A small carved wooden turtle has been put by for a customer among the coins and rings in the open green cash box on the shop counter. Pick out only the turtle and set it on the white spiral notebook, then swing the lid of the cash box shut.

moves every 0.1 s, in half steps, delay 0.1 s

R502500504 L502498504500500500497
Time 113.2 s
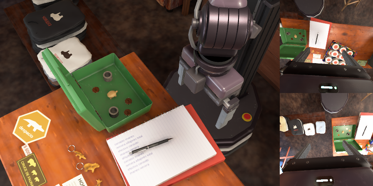C557 R464631450500600500554500416110e487558522 L531644333500600500554500416110e600557362

L507506505500500504500
L515520510498500513492
R503498501 L528536519498500522500
L539548526497500529495
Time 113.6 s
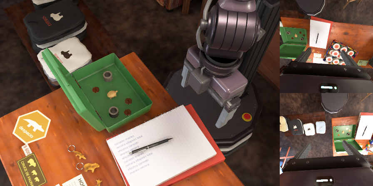C557 R464632450500600500554500416110e487558522 L533648336491600499554504416102e611561359

L540556531498502533500
L532562537497502536494
L519552535497500529500
L506534528499500519500
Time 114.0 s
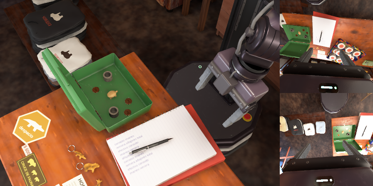C557 R464631450500600500554500416110e487558521 L540661342467594497551515415091e636584354

L502524520499500514500
L500522521499502514500
Re499500494 L497520524499502514500e516646500
L499526528500502516495
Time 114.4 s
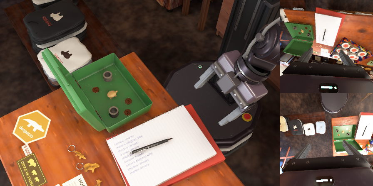C557 R464631450500600500554500416110e487558521 L539665346457590497548520414091e642603353

L500542537499500523500e522650549
L488546545497500524488e531592552
R501498506 L483540544496498509500e514506513
L476534540496498497500
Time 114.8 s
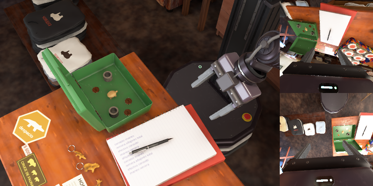C557 R464631450500600500554500416110e487558521 L537675355445583496545525414079e647631361

L475534537499500494493e470452462
L475530530501498493500e458488468
L477522524500498491500
L477516524500500491500
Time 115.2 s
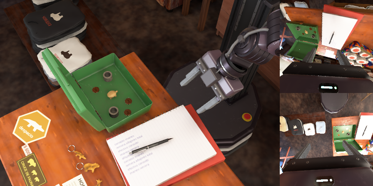C557 R464631450500600500554500416110e487558521 L531682361450586494547522415072e638629355

L476516527500500491500
L474518528500500491496
L462522535500500491500e418546497
R501500502 L443526545498498488500e391526489
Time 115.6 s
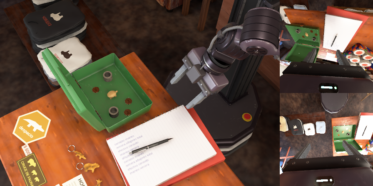C557 R464631450500600500554500416110e487558521 L524687367456590494549519415068e623641354

L428530556499498485495e370498480
L421534559499498485500e363480484
L424536557499498485495e366474496
L428534556499500485500e369474510
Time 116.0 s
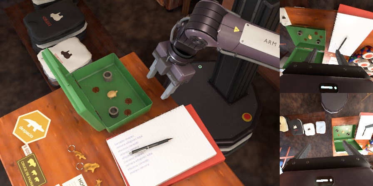C557 R464631450500600500554500416110e487558521 L507695379467594493552512415058e594638352

L431536556498500483493e369474526
L431540558497498479500e364470543
L431544556497498479497e371466557
L430548555499498485500e387466564
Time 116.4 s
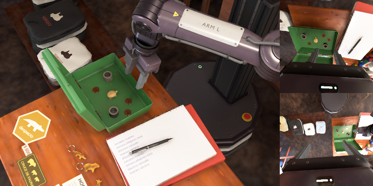C557 R464631450500600500554500416110e487558521 L491704391482598491554502416048e565631360

L432556546500498491500e410480565
L440566535
L456566524
L478556510
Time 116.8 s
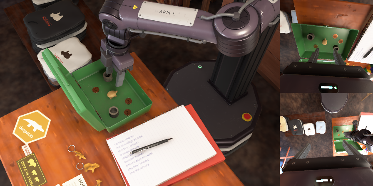C557 R463631450500600500554500416110e487558521 L477718399487599490555499416048e550631374

L493536499
hold
L504502500
hold
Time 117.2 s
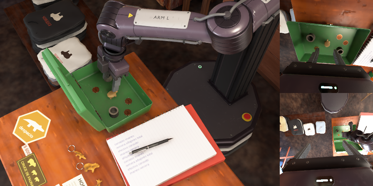C557 R464631450500600500554500416110e487558521 L475723399486599490555500416048e550633376

hold
hold
hold
L505498502
hold
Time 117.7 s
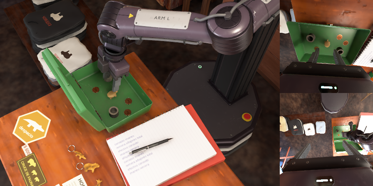C557 R464631450500600500554500416110e487558522 L476723399486599491555500416048e550633376

hold
hold
L503516496
L503536494
L499552494
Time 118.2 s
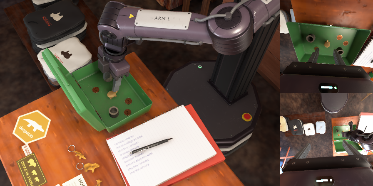C557 R464631450500600500554500416110e487558521 L476726399486599491555500416048e550635377

L495556496
L498548496
L501534497e493508520
L502516499
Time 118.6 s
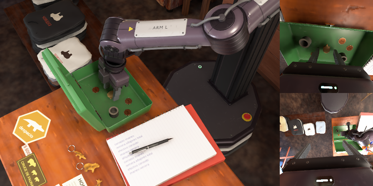C557 R464631450500600500554500416110e487558521 L475737398486599491555500416048e549639381

L502502499
hold
L503498501498502501472
hold
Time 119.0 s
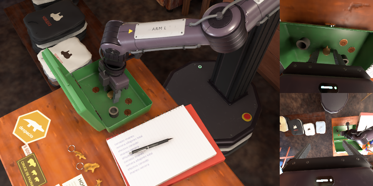C557 R464631450500600500554500416110e487558522 L475739398486599490554500416048e549639382

L502498499501500502500
hold
L504498500
hold
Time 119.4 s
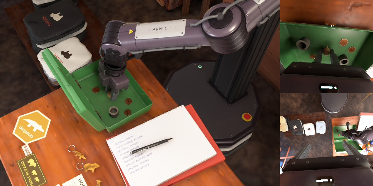C557 R464631450500600500554500416110e487558522 L475739398485598491554500416025e549639381

hold
L504498500500500500495
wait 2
L504474498
L509448495
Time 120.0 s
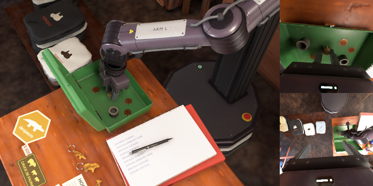C557 R464631450500600500554500416110e487558522 L475738398485598491554500416025e549639381

L519426489
L532420483499502498500
R504498500 L550432470499510498500
L567454461502516499500e555474433
